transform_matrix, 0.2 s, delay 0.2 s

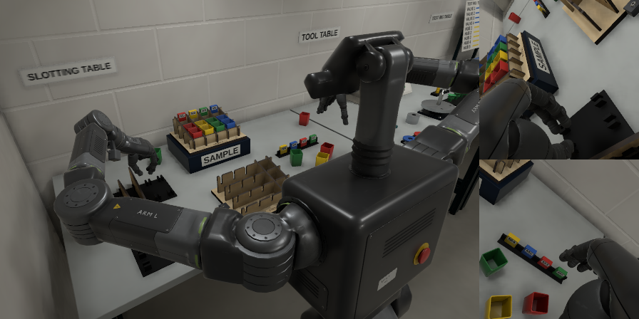R 425 -364 204, 0 0 -100, 100 0 0, 96, tips 15 -12 123, 21 106 124, 4 106 125, -13 107 122, -28 104 102. L 607 261 104, 21 -2 -98, 0 100 -2, 13, tips 15 -33 124, 24 -61 125, 6 -61 125, -10 -40 66, -21 -40 59. Base. Camera -223 430 634, 72 -45 -53, -54 -84 -1
right matrix: 0.000 1.000 -0.002 0.425 1.000 0.000 0.001 -0.364 0.001 -0.002 -1.000 0.204; gripper: 0.096; thumb: 0.015 -0.012 0.123; index: 0.021 0.106 0.124; middle: 0.004 0.106 0.125; ring: -0.013 0.107 0.122; little: -0.028 0.104 0.102
left matrix: -0.978 -0.003 0.207 0.607 -0.007 1.000 -0.018 0.261 -0.207 -0.019 -0.978 0.104; gripper: 0.013; thumb: 0.015 -0.033 0.124; index: 0.024 -0.061 0.125; middle: 0.006 -0.061 0.125; ring: -0.010 -0.040 0.066; little: -0.021 -0.040 0.059
base: 0.000 0.000 0.000

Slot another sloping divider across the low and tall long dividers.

right matrix: 0.000 1.000 -0.001 0.425 1.000 0.000 0.002 -0.364 0.002 -0.001 -1.000 0.204
left matrix: -0.978 -0.002 0.211 0.625 -0.003 1.000 -0.002 0.293 -0.211 -0.002 -0.978 0.086; little: -0.022 -0.040 0.058
